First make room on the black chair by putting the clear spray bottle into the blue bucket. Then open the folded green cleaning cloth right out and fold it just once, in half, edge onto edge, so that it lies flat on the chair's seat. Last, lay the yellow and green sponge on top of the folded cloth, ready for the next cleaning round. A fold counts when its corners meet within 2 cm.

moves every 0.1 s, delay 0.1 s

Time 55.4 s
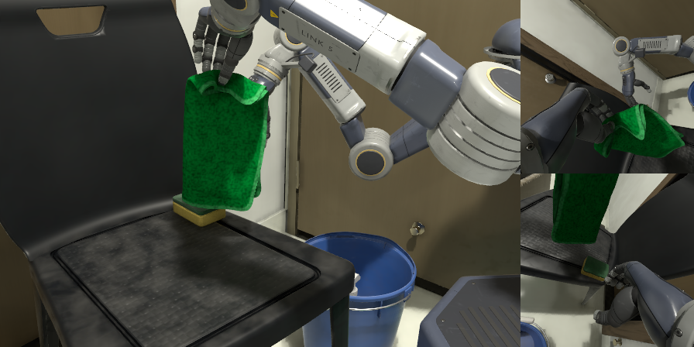C524 R492589494500600500412500452060t515510624i521584625m504585625r487585621l473587609e560598506 L485544447473590535500536407004t515461623i521442625m505442625r487448622l472445609e554539367

hold
hold
hold
hold
hold
L496507504
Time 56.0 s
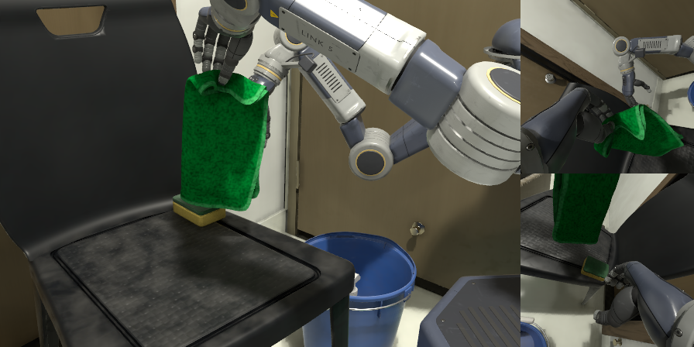C524 R492589494500600500412500452060t515510624i521584625m504585625r487585621l473587609e560598506 L485544447473590535500536407004t515461623i521442625m505442625r487448622l472445609e554539367

L492514508
L490517510
L491517509
L492519502499501500500
L493520494498501500500
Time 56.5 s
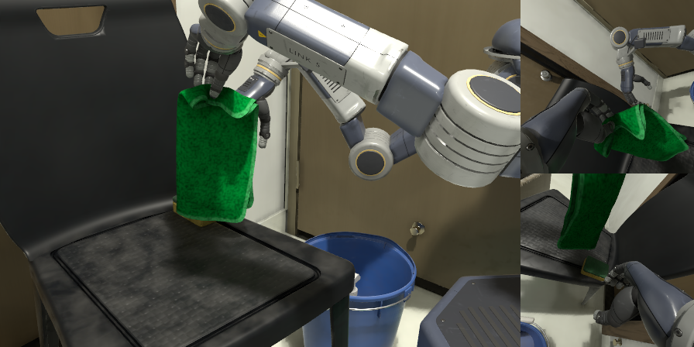C524 R492589494500600500412500452060t515510624i521584625m504585625r487585621l473587609e560598506 L481551451473590535500536407004t515461623i521442625m505442625r487448622l472445609e553542372

L495520486497501500500
L498520478496502500500
L499521475495502499500
L499521475495502499500e501505492
L498523476496502499500e501504492
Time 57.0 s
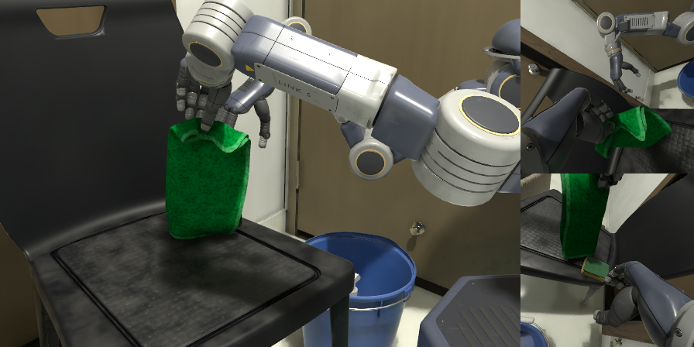C524 R492589494500600500412500452060t515510624i521584625m504585625r487585621l473587609e560598506 L478563443475592529497530405004t515461623i521442625m505442625r487448622l472445609e552546371

L498525475496501499500e500507491
L499527475495501499500
L499528474495501500500
L499529475496501500500r500501500
L498529475496501499500
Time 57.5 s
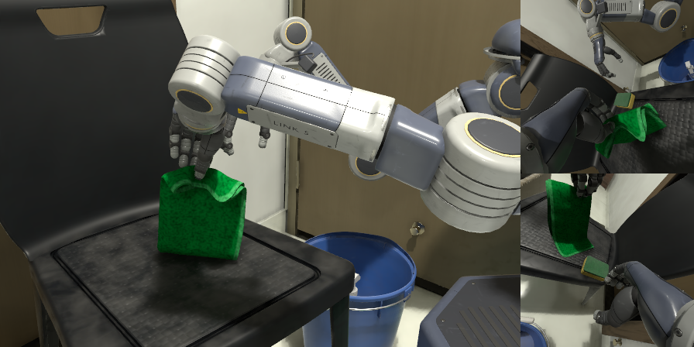C524 R492589494500600500412500452060t515510624i521584625m504585625r487585621l473587609e560598506 L477578429476595522495521402004t516461623i521442625m505443625r487448622l472445609e553551364

L498530475496501499500
L499530474496501500500
L498529474496501500500
L498529475495501500500
L499530476495501500500
